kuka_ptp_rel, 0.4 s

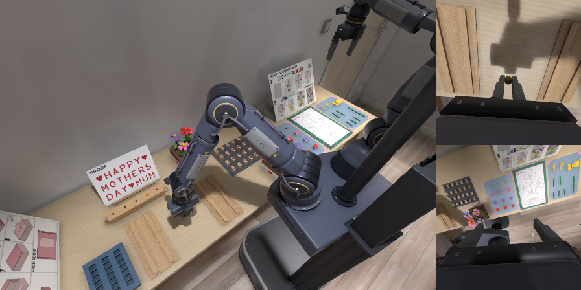R joints -36 8 -26 76 -17 101 8, 402 -251 522, 0 0 -100, 0 -100 0, 110. L joints 40 35 -33 107 23 26 -73, 222 551 78, 0 1 -100, 20 -98 -1, 15. Torso joints 593. Base. Camera -189 653 924, 60 -34 -73, -45 -89 4

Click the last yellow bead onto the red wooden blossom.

R: PTP_REL {A1 -0.02, A2 -0.12, A3 0.01, A4 0.27, A5 -0.04, A6 -0.17, A7 0.07}
L: PTP_REL {A1 -20.16, A2 -0.87, A3 -9.53, A4 -2.36, A5 -3.45, A6 8.00, A7 15.52}
L: GRIP(0.0)
SET_torso({t1 1.0})
